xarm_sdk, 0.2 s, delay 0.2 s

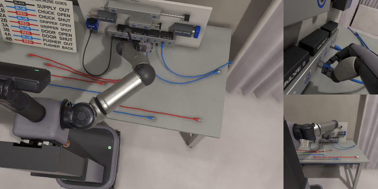R 550 -365 855, 58 -6 -81, -9 -100 0, 1, tips 13 30 103, 13 49 105, 6 38 53, -9 36 47. Base. Camera -178 -425 2281, 30 4 -95, 9 -100 -2
arm.set_servo_cartesian([550.2, -364.6, 855.1, 179.8, -36.0, -5.0])
arm.set_gripper_position(11)
arm.move_thumb(12.6, 30.2, 103.4)
arm.move_index(13.2, 49.4, 105.1)
arm.move_middle(5.8, 38.2, 52.6)
arm.move_ring(-9.1, 36.5, 47.2)
base.move(0.0, 0.0, 0.0)

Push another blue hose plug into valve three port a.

arm.set_servo_cartesian([557.4, -362.4, 855.8, 180.0, -36.2, -4.8])
arm.set_gripper_position(1)
arm.move_thumb(19.4, 59.5, 88.2)
arm.move_index(20.2, 18.4, 87.1)
arm.move_middle(5.8, 38.2, 52.5)
arm.move_ring(-9.1, 36.6, 47.2)
base.move(0.1, 0.0, 0.0)
